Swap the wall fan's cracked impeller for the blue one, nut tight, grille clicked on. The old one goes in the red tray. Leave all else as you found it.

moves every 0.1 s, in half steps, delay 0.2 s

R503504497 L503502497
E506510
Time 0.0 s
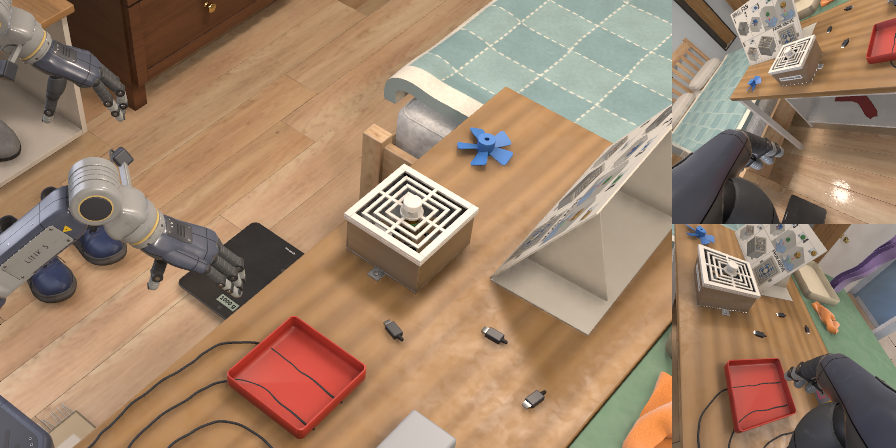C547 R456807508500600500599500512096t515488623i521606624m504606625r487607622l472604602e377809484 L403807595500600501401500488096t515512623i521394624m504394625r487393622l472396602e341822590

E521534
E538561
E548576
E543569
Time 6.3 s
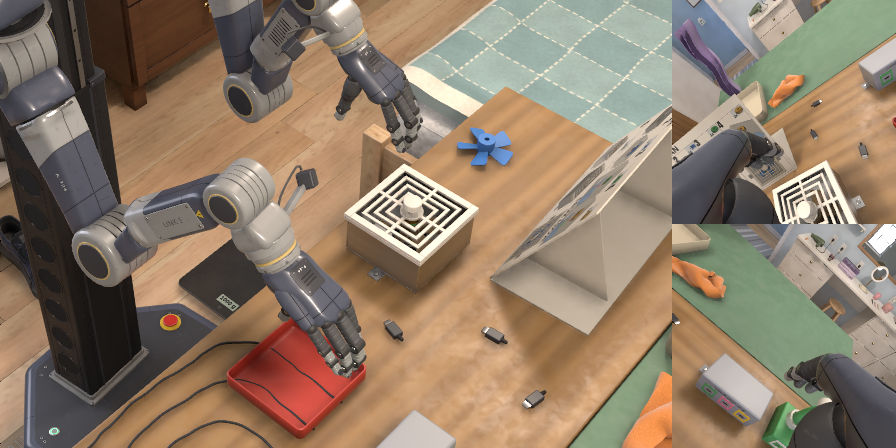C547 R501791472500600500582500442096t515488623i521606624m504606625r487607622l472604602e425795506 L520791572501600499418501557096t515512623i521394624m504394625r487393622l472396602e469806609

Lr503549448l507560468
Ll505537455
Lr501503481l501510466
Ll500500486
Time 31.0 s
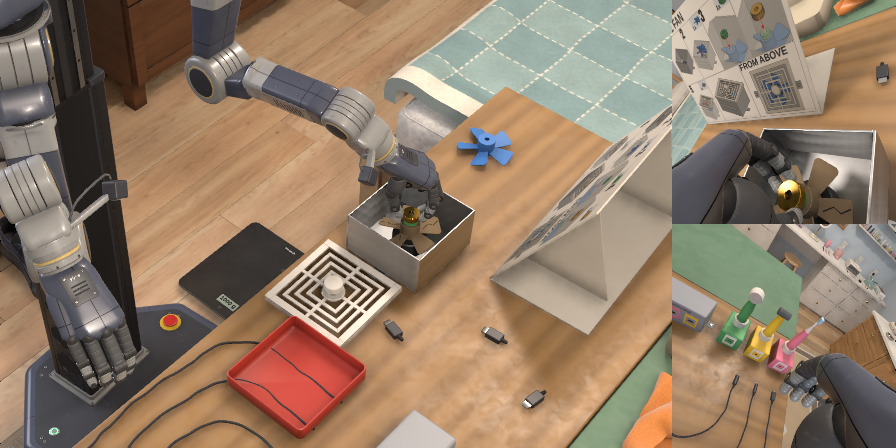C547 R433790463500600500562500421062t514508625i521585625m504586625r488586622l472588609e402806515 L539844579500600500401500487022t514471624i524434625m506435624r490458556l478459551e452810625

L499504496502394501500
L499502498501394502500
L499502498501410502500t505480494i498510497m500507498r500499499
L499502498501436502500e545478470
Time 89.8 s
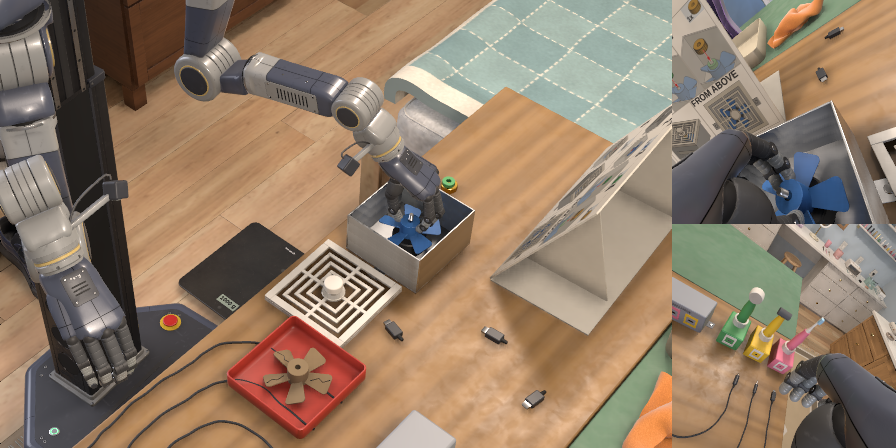C547 R433790463500600500562500421062t514508625i521585625m504586625r488586622l472588609e402806515 L539849579500600500408500540026t515474624i524433625m506433625r490457556l478459551e447809626

Lt501490498i499505499m500505499
Lt500499500i500500501m500501500
Lt500501500i500499500m500499500
L495496497t500503500i500498500m500498500
L495468497t500504499i500497499m500497499
L501440502t500508500i500492500m500492500r500501502l500501501
L514438527t500511500i500488500m500487500r500500504l500501504
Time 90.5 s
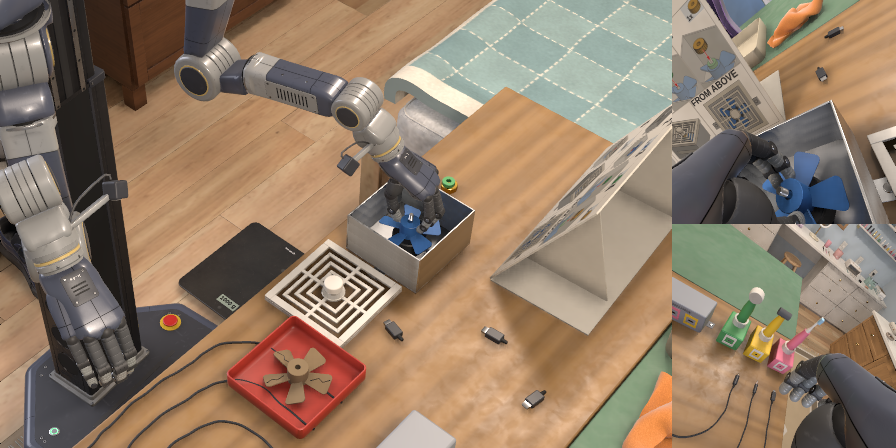C547 R433790463500600500562500421062t514508625i521585625m504586625r488586622l472588609e402806515 L539849579500600500408500540031t515476624i524430625m506431625r490457556l478459551e447809626

L529454556i500491500r500501504l500501503
L541476577t500506500l501501505
L547494588r500503504l501501504
L548500592r500502504l501501504
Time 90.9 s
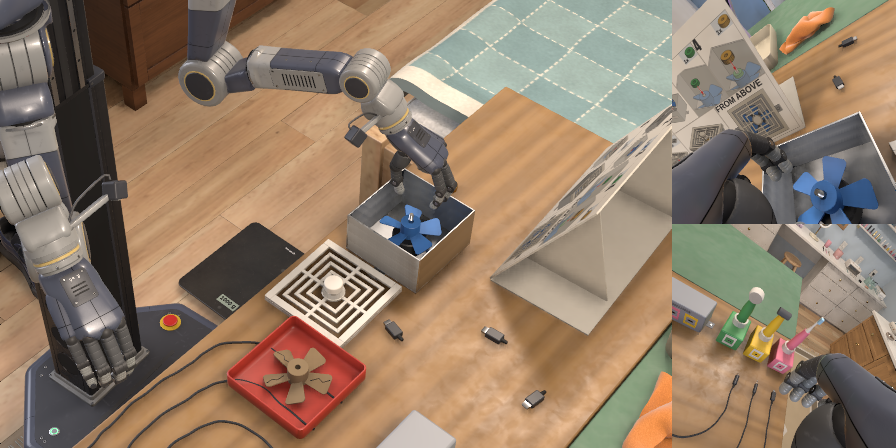C547 R433790463500600500561500421062t514508625i521585625m504586625r488586622l472588609e402806515 L543836586500600500408500540053t515486624i524419625m506419625r490457560l478460554e450810623

L547504588r500501505l500500502e559494453
L541528577r500500502l500500501e557492460
L532552559r500500502e551492475
L517566537e535496485
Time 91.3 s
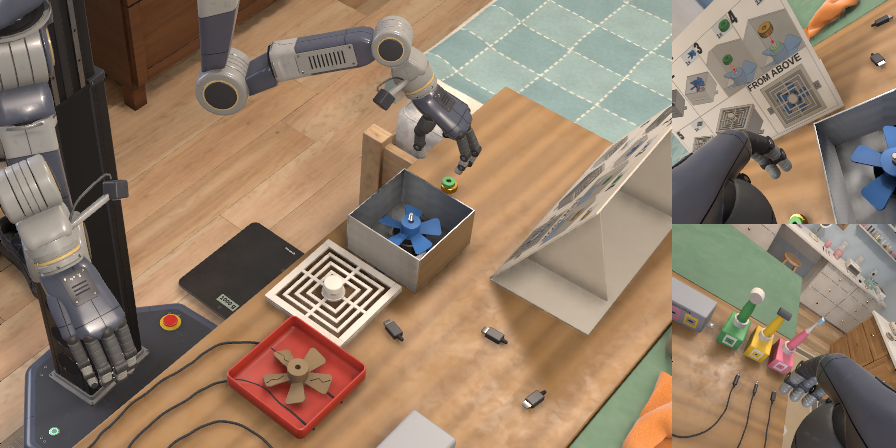C547 R433790463500600500562500421062t514508625i521585625m504586625r488586622l472588609e402806515 L554836606500600500408500540057t515489624i524418625m506417625r490460564l479461559e456809616

L505566515e522498491
L497542503e521496492
L493514498
hold
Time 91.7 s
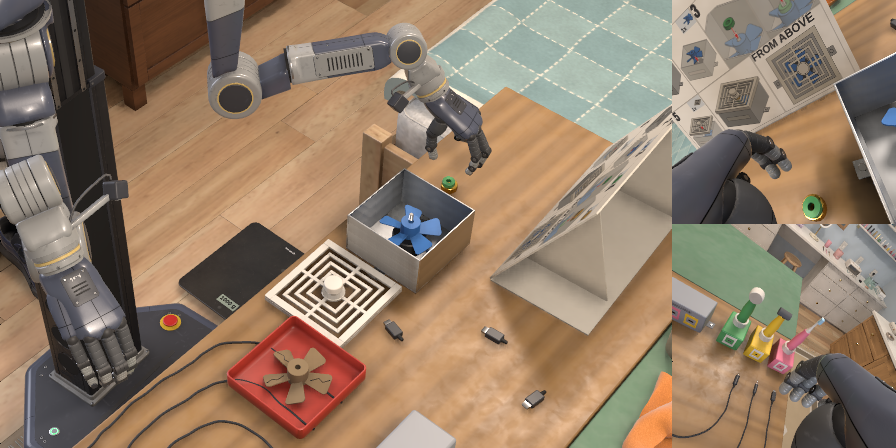C547 R433790463500600500562500421062t514508625i521585625m504586625r488586622l472588609e402806515 L560849615499600500408499540057t515489624i524418625m506417625r490460566l479461559e459809615

hold
L495518497t500495500i500504500m500504500
L495534497i500505500m500510500
L493534498t500495500i500505500m500505500
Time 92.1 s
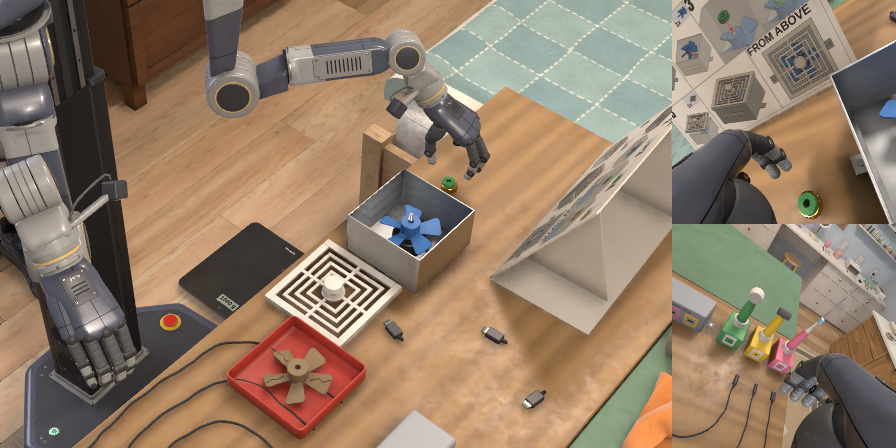C547 R433790463500600500561500421062t514508625i521585625m504586625r488586622l472588609e401806515 L560850615500600500408500540057t515489624i524418625m506417625r490460566l479461559e458809615

L493526498t500496500i500505500m500505500
L493522498t500496500i500505500m500503500
L493520498t500496500
L496512499499498498500t499500500i499500500m500501500
